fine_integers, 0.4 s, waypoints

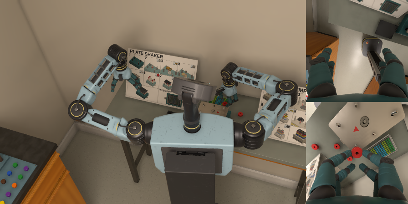R 482 -151 128, -1 1 -100, 80 60 0, 21, tips 19 -18 131, 19 19 131, -19 12 129, -19 -12 129. L 379 347 345, 0 0 -100, 0 -100 0, 112, tips 19 66 131, 19 -66 131, -19 -66 131, -19 66 131. Base. Camera -830 -96 1638, 64 17 -75, 12 -99 -12
48188,-15062,12754,-14027,-27975,-48,2117,1870,-1848,13108,1857,1889,13126,-1857,1245,12921,-1857,-1203,12917,37864,34724,34454,31404,3,-34,11170,1856,6611,13104,1857,-6612,13102,-1857,-6612,13102,-1857,6614,13101,0,0,0

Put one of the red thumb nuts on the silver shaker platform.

47659,-14504,12283,-13134,-28332,-45,655,1870,-1499,12999,1857,1158,12927,-1857,1299,12884,-1857,-1173,12904,37885,34710,34456,31404,2,-35,11170,1856,6611,13104,1857,-6612,13102,-1857,-6612,13102,-1857,6614,13101,2,-20,-1
